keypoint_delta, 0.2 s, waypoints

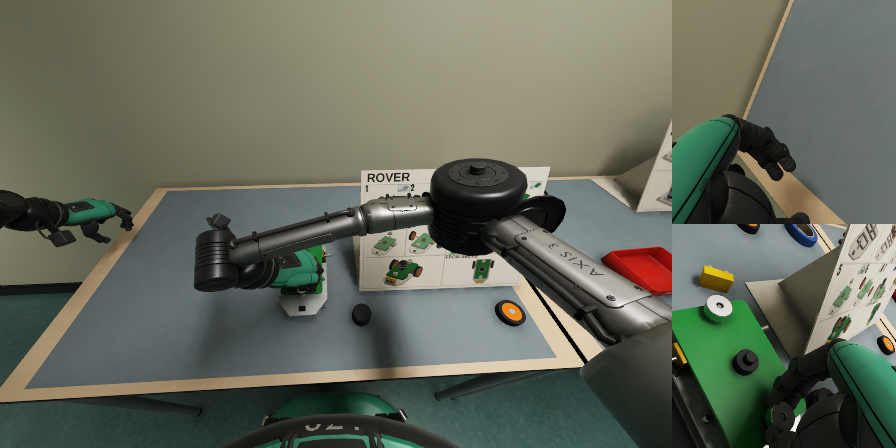R -77 443 233, -1 100 0, 83 1 55, 16, tips 12 31 124, 25 59 124, 7 66 126, -10 43 56, -22 41 51. L -607 472 404, -27 96 12, -41 0 -91, 37, tips 15 -21 124, 23 -72 125, 7 -72 125, -10 -40 66, -22 -39 59. Base. Head -2 42. Camera 1341, 0 73 68, 100 0 0

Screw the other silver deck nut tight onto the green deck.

R501500501504500500496501496t498499500i499500500m500501500r500499500l500500500 L501499499498500497502500505t500501499i500500500m500500500r500500500l500500500 B500500500
